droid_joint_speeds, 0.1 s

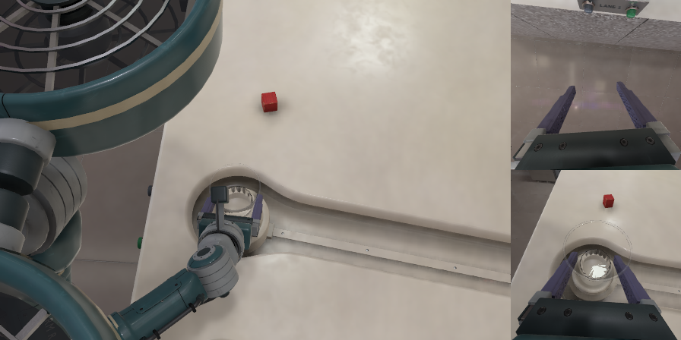R joints -34 -9 46 112 64 -48 116, 221 -352 45, 79 -5 -62, -6 -100 0, 70. L joints 48 20 -82 108 -129 87 3, 241 13 71, 0 -12 -99, -98 -18 2, 80. Torso joints 752. Camera -151 -418 829, 48 4 -87, 6 -100 -1

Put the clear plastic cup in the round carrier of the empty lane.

[-0.01, 0.00, 0.01, -0.03, 0.04, 0.00, -0.05, 0.15, 0.00, 0.00, 0.00, 0.00, 0.00, 0.00, 0.00, 0.00, 0.000]
